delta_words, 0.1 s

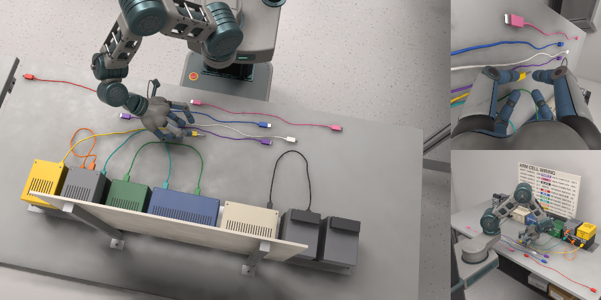R -118 1196 502, 71 70 -10, 39 -51 -77, 40, tips 0 -30 157, 30 0 158, 0 30 158, -29 0 157. Base. Camera 1248, 1 94 34, 100 -1 0

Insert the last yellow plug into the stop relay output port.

R right 15 down 10 near 1 tipaway 0 open 1t500500500i500500500m500500500r500500500
